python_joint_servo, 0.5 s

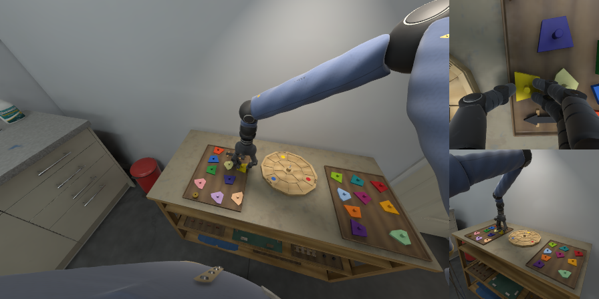R joints 109 1 -128 101 -51 12 97, 684 119 36, 0 0 -100, -1 100 0, 30, tips 0 -27 176, 15 25 178, -15 25 178. Torso joints 705. Base. Camera 134 27 704, 66 25 -70, 35 -94 0
arm.servo_j([1.904, 0.024, -2.229, 1.766, -0.882, 0.205, 1.694])
arm.gripper.move(0.030)
arm.move_thumb(0.000, -0.027, 0.176)
arm.move_index(0.015, 0.025, 0.178)
arm.move_middle(-0.015, 0.025, 0.178)
torso.move(0.705)
base.move(0.000, 0.000, 0.000)

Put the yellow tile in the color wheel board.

arm.gripper.move(0.013)
arm.move_thumb(0.000, -0.017, 0.176)
arm.move_index(0.015, 0.018, 0.178)
arm.move_middle(-0.015, 0.018, 0.178)
